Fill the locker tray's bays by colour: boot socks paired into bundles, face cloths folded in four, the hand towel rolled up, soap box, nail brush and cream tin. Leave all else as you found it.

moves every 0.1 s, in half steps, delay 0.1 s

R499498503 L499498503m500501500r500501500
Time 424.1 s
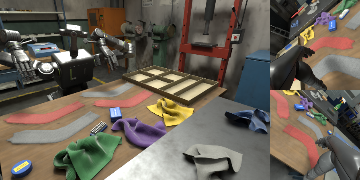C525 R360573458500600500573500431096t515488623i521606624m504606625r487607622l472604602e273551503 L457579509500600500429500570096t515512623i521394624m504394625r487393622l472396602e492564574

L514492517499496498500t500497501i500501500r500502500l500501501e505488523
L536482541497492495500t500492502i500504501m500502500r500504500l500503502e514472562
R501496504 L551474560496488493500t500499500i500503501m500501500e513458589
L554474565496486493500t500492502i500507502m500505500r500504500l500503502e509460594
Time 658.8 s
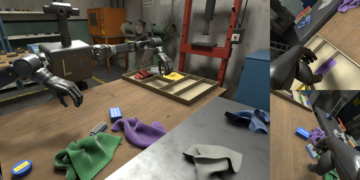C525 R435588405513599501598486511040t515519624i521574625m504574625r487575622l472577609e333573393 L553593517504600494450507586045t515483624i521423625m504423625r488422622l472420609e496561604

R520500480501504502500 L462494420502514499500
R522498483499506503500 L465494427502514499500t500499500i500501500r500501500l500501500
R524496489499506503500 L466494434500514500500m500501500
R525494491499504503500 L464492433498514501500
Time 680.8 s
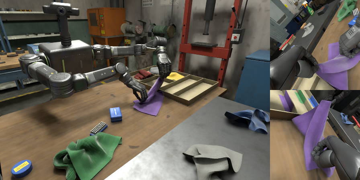C525 R511617465507600500599493486000t514550619i520557625m505561622r488558621l472561610e420572420 L543585477502599485490515598000t515455622i517440627m503447625r488451622l472449609e511564576

Ri501496500r500496500l500494500
Rt500500502i500495500r500495500l500494500
Rt500503501i500494500r500494500l500494500
Rt500504500i500494499r500494499l500495500
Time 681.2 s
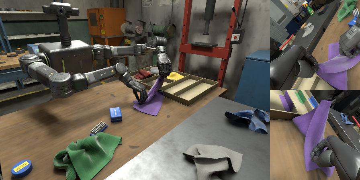C525 R510617465507600500599493486000t515543625i521554626m505563622r487556622l472553610e420572420 L543585477502599485490515598000t515455622i517440627m503447625r488451622l472449609e511564576

R493504497t501504499i500494498r500499499l501498500
R491494497t502515495i498489496m500499502r501496498l501503499 L495496503
R488482496t503526488i498483493m500496500r501495498 L490494507
R486472493t505533484i497479491m500493499r501495498 L488492508
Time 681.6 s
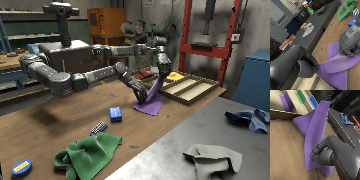C525 R510616465506600500599494486000t514546625i521553626m505563624r487553622l473551609e419572419 L543585478502599485490515598000t515455622i517440627m503447625r488451622l472449609e511564576

R483464492500498500500m500494498r500496498l500501500 L485492507500502500500
R482458490499494496500t506523488r500498499 L485492510500504500500
R481456489498490494500e483478478 L483492511500506500500
R481454486500488493500t507523488i497484492m500493498l500499500e478478474 L483490514498508501500
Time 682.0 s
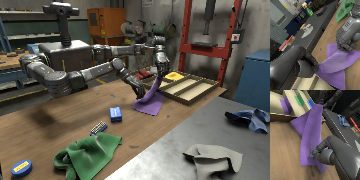C525 R507610464507600500599493487000t512555621i522547625m504562624r488548620l473553609e417569416 L541584479502599485492515599000t515455622i517440627m503447625r488451622l472449609e511564578

R479454485501486494500 L483490514498508501500
R476452485501486494500t506514494i498491496m500496499r500501501 L483492514498508501500
R476452485500488493500t507517489i498489494m501494498r500500501 L483492514500508500500
R479452485500488493500t507517489i498488494l500501500 L483490514498508501500
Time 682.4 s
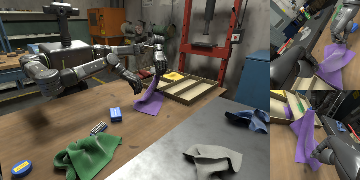C525 R503599460512599501599488498000t511554622i521548625m504562625r488549620l473552609e412565410 L537583482500599484498516599000t515455622i517440627m503447625r488451622l472449609e510564581

R477454486498488494500t507519488i498487494r500498499 L484488515498508501500
R477454486498488494500i497490495 L484490515498508501500
R481462489501490494500t505517490 L486492511500506500500
R488478493501494497500i499488494m500493497 L490494507500504500500
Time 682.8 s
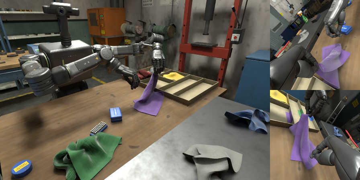C525 R499591458517599501598483505000t511556620i521546624m504562625r488547620l473553609e407562406 L535581485499599483503517598000t515455622i517440627m503447625r488451622l472449609e509563583

R495492496
Rt508517490 L497498499
hold
hold
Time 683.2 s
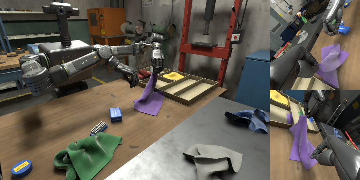C525 R498588457518598502598482508000t510556619i519545623m504562625r488547620l473553609e405562404 L534581486499599483504517598000t515455622i517440627m503447625r488451622l472449609e508563584

hold
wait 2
R505518511494500502500t508515492i501490495r500501500 L503498493
R514536522487498506500t507505498i501496498m501494499r500504501l500502500 L508498490
R519546526484498508500t505485503i502510501m500499500r500508501l499509501e537498531 L511498488
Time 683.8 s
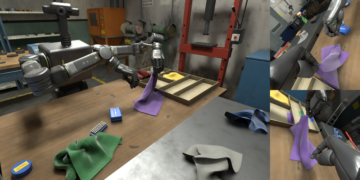C525 R499589457517598500598483508000t509555619i519545623m504562625r488547620l473553609e406562405 L534581485499599483504517598000t515455622i517440627m503447625r488451622l472449609e509563583

R516544525483498506500t505482505i502511503m500495501r500509502l500506500e534496530 L514496489
R515542526484500505500t504479504i501521504m500501500r500508500l499509500 L513496487
R516542528484500505500t504476505i501521504m500507500r500511500l499510500 L510498486
R517542522488500503500t504479503m500512500r500514500l499512500 L510498486
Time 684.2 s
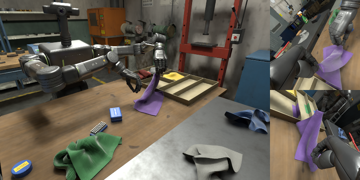C525 R503601463511599488599490511005t512539623i521558625m504560625r488557621l472562609e414562412 L538581482499599483504517598000t515455622i517440627m503447625r488451622l472449609e510564580

R516544518489500502500i500509500m500509500r500512501l501509500 L511498488
R514544517491500501500t501494500 L511498488
R513540516493500500500r500503500 L510498489
R508538512 L505496492
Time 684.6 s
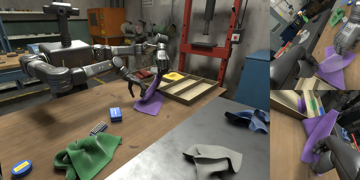C525 R506609467509598481599493512031t514524625i521569626m504571625r488570622l472573609e419565418 L540581480499599483504517598000t515455622i517440627m503447625r488451622l472449609e511564576

R499534506 L499496496
R496522501
R497512499
R497506499
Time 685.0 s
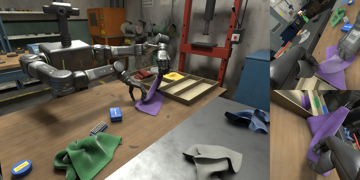C525 R508616468510597479599493512032t515523624i521570626m504571625r488571621l473573609e421569420 L541581479499599483504517598000t515455622i517440627m503447625r488451622l472449609e512564575

R497506499e504498502
R497506499i500501499 Le499494503
Ri501501499
hold
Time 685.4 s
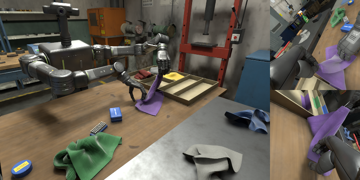C525 R508617468510597479599492512032t515523624i521570625m504571625r488571621l473573609e421568420 L541581479499599483504517598000t515455622i517440627m503447625r488451622l472449609e512564575

Ri501501500
Rt501499500m501500500
hold
R497498499i500501501
R496488498
R502482499501504502500
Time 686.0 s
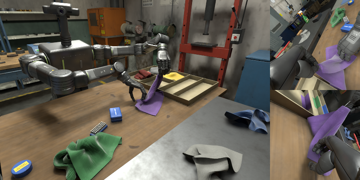C525 R508617468509597479599493512033t515523624i521571625m505571625r488572621l473573609e421568420 L541581479499599483504517598000t515455622i517440627m503447625r488451622l472449609e512563575

R513484501504512502500m499500500
R522492507506518501500i500499500
R521496510507518503500
R514500507506514501500
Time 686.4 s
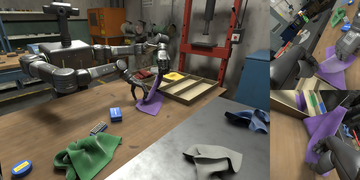C525 R511615469506598481600494502033t515522624i521571626m504571625r488572621l473573609e423567423 L541581479499599483504517598000t515455622i517440627m503447625r488451622l472449609e512563575

R506506501
R500512500502502499500
R497514499
R496512501
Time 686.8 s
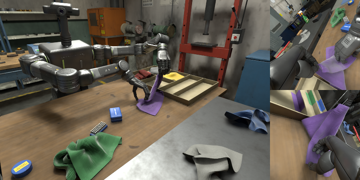C525 R513617469505599484600495498033t515522624i521571626m504571625r488571621l473573609e425569426 L541581479499599483504517598000t515455622i517440627m503447625r488451622l472449609e512563575

hold
L498498501
Rt500500501
hold
R497506499i500499499r500496500l500497500
R499506498t501508499i500494499m500497500r500493500l500493500
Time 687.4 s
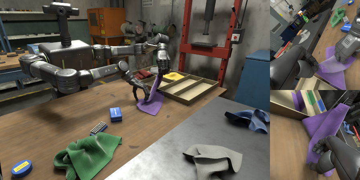C525 R512617470505599484600494498033t514523625i521571626m504571625r488571621l473573609e425569426 L541581479499599483504517598000t515455622i517440627m503447625r488451622l472449609e512563575

R500506500t502517496i500489498m500495499
Rt503527491i499485497m501493498
R499504498499500498500t503526490i499485496m501492498r500496500l500497500
R499502498t502517493i499488496m500493498r500496500l500496500
